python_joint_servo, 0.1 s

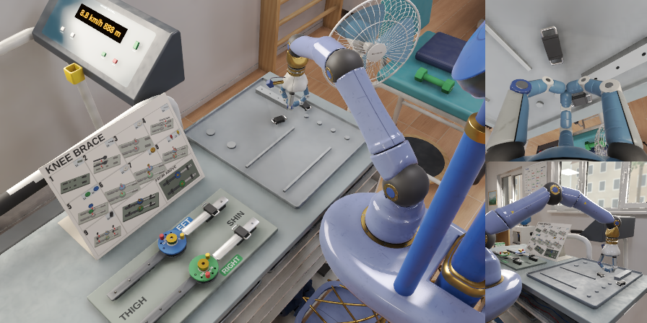R joints 17 52 -18 68 16 63 30, 584 -259 49, 0 0 -100, 42 -91 0, 4, tips 0 -10 132, 8 5 133, -8 5 132. Torso joints 540. Base. Camera -133 875 1138, 44 -53 -72, -76 -65 1
arm.servo_j([0.290, 0.909, -0.314, 1.184, 0.280, 1.093, 0.522])
arm.gripper.move(0.004)
arm.move_thumb(0.000, -0.010, 0.132)
arm.move_index(0.008, 0.005, 0.133)
arm.move_middle(-0.008, 0.005, 0.132)
torso.move(0.540)
base.move(0.000, 0.000, 0.000)

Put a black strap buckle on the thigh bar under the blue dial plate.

arm.servo_j([0.302, 0.924, -0.345, 1.160, 0.308, 1.110, 0.633])
arm.move_thumb(0.000, -0.010, 0.133)
arm.move_middle(-0.009, 0.005, 0.132)
